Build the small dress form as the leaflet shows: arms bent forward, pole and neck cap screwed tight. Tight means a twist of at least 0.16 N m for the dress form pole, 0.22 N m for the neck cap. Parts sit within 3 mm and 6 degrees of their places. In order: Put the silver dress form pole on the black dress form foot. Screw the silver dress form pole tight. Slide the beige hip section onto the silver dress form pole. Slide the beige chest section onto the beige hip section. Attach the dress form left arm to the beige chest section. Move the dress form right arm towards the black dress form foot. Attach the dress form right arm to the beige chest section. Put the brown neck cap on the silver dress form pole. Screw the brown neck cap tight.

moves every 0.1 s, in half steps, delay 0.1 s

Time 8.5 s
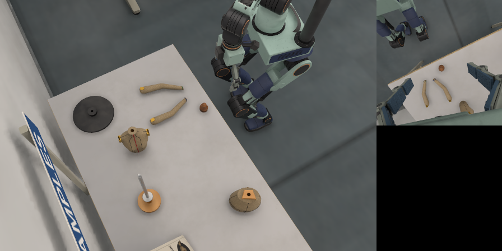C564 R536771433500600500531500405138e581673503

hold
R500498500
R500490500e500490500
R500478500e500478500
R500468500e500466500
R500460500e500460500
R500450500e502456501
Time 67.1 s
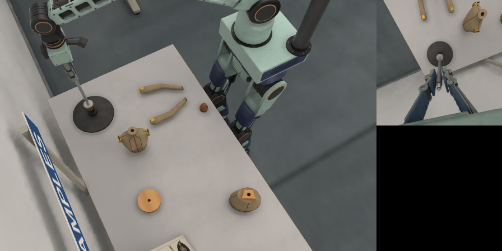C564 R398755422500600501535501406018e481664441

hold
hold
hold
hold
hold
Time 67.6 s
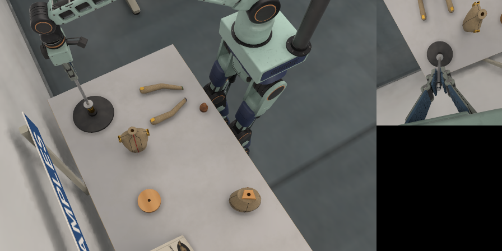C564 R398755422500600501535501406010e481664441

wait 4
R500500500500518500500
R500500500500550500500
R500500500500572500500
R500500500500578500500
R500500500500580500500
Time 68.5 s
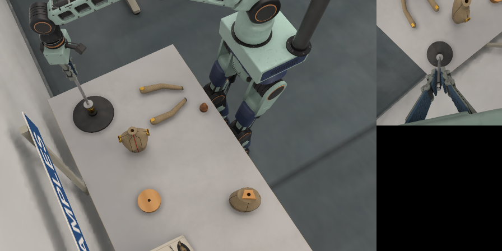C564 R398755422500600501497501400010e481665440

R500500500500580500500
R500500500500580500500
R500500500500580500500
R500500500500580500500
R500500500501578502500
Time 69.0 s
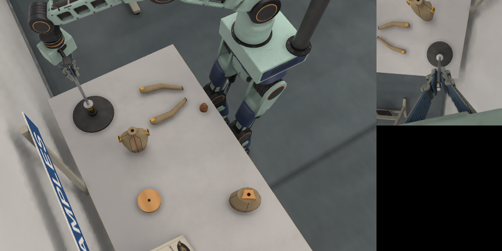C564 R398755422501600500429501429010e482666436

R500500500501580502500
R500500500500580500500
R500500500500580500500
R500500500500580500500
R500500500500580500500
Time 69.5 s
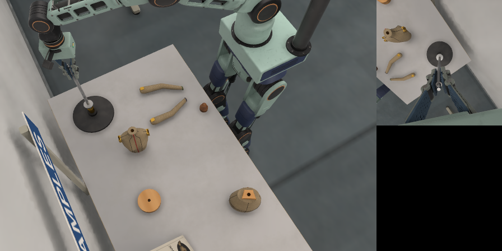C564 R398755422501600500400501496010e482666433

R500500500500578500500
R500500500501578502500
R500500500501580502500
R500500500500580500500
R500500500500580500500
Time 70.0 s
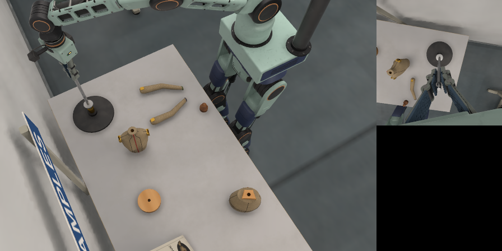C564 R398755422500600499424500565010e484666430

R500500500500580500500
R500500500500562500500
R500500500500532500500
hold
hold
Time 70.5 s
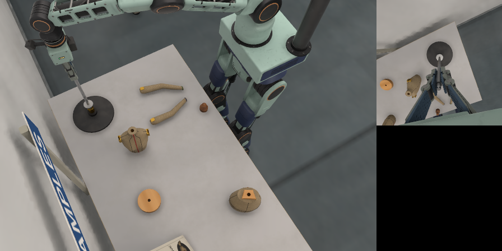C564 R398755422499600499466501594010e484667427

R500500500500500500514
R500500500500500500508
hold
hold
hold
R500500500500474500500
